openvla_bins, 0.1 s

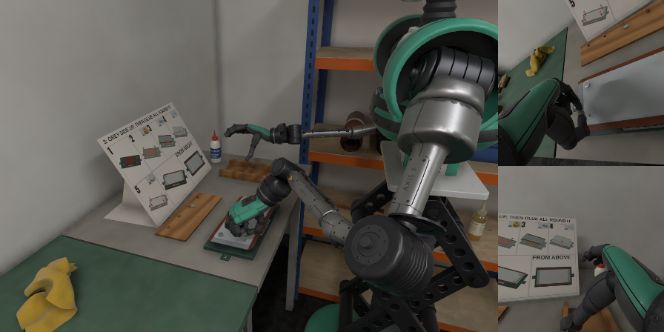R -49 -77 1235, -79 61 8, -57 -77 29, 96, tips 15 -23 117, 21 97 124, 4 111 124, -13 106 120, -28 114 95. L -13 184 865, 0 90 43, 100 1 -2, 2, tips 17 -33 107, 18 -57 108, 6 -44 65, -10 -42 58, -22 -41 53. Base. Camera 579, -1 -90 -43

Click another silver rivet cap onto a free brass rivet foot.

128 128 128 128 128 128 255 128 128 128 128 128 128 128 128 128 128 128 128 128 128 128 128 128 128 128 128 128 0 128 128 128 128 128 128 128 128 128 128 128 129 128 128 128 128 128 128
